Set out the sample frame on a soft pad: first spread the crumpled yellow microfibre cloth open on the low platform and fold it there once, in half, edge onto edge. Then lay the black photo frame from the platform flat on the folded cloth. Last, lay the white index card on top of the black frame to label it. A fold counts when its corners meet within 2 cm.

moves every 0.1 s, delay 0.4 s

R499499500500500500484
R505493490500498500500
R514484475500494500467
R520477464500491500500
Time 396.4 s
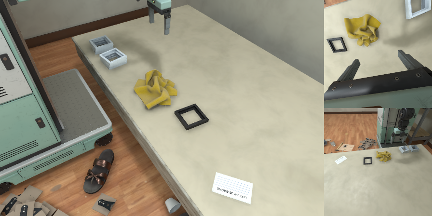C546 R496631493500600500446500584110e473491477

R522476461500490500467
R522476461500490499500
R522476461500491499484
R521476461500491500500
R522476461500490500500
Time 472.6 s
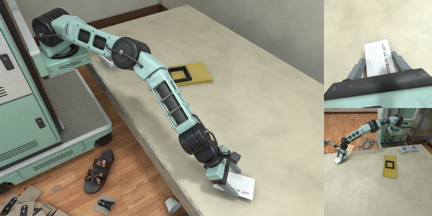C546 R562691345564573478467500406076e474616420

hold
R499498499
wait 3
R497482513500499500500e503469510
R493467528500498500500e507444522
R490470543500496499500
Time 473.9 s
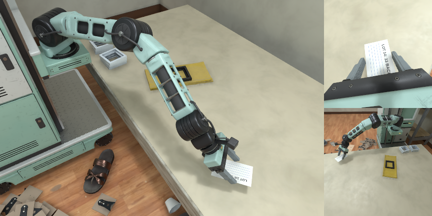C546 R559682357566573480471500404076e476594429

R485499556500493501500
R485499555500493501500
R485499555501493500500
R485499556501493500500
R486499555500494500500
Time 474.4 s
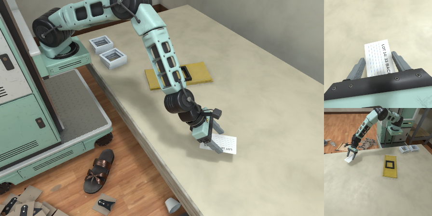C546 R551681386567573487482500402076e475577444

R486499555500494500500
R485499555500493500500
R485499554500493500500
R486499554500494500500e495488528
R486499554500494500500
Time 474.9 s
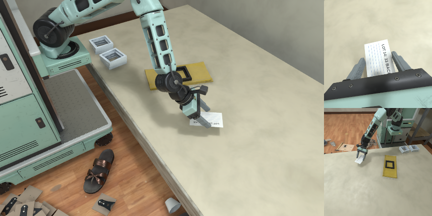C546 R544681414568573496494500400076e474569460

R486499555500493500500
R485499555500493500500
R485499554501494500500
R485499555501494501500
R486499554500493500500
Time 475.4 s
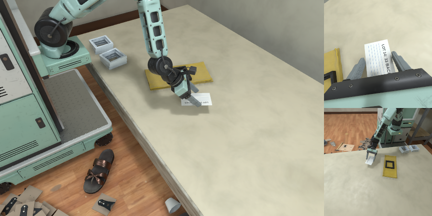C546 R535681446568573504507500400076e472563477

R486499554500493500500e488494530
R485499556500493500500e486495529
R486501553500494500500e487497530
R487511546500495500500e495508530
R490520536500497500500
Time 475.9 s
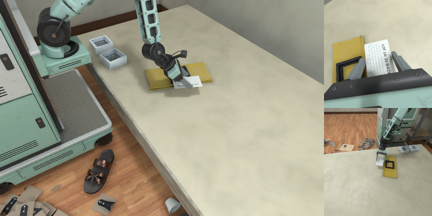C546 R528681474567573512518500402076e466560494

R494516520
R498506508500499500500
hold
hold
hold
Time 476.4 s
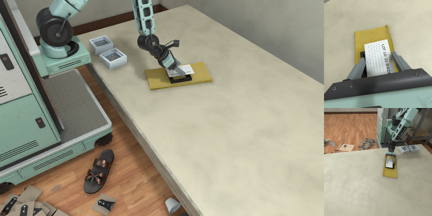C546 R522687494566573517525500403076e464564508

R499501499
R499504499
R499505499
R499504500
R499502500
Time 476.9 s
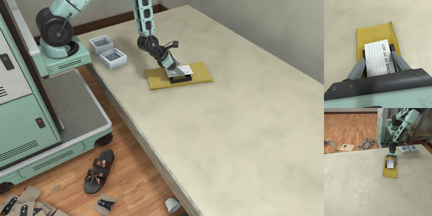C546 R522688495566573517526500403076e464565508

R499500500500500500516
hold
R500499500
hold
hold
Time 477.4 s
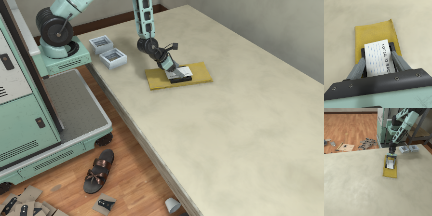C546 R521690495566573517526500403076e465567508

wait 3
R499479499
R499460496
R497451490
R496453484e472459471
R495454481e470461468
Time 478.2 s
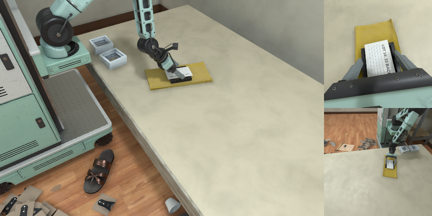C546 R522689495565574517526500403092e464564508

R496458483e471467471
R497473489e480479481
R499489496
hold
R500499500
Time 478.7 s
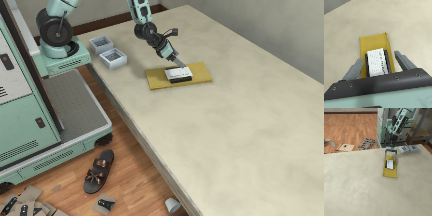C546 R520664487566573517526500403092e449544494

hold
hold
hold
hold
hold
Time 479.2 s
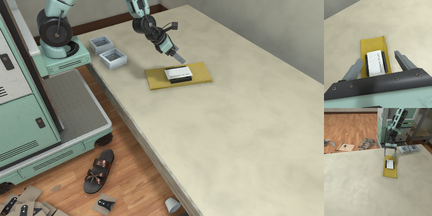C546 R520661486566573517526500403092e447542492

hold
hold
hold
hold
hold
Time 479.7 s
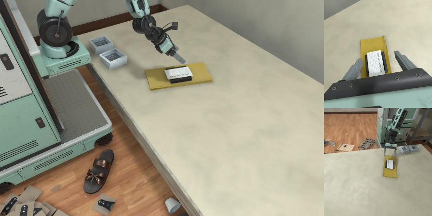C546 R520661486566573517526500403092e447542492

done
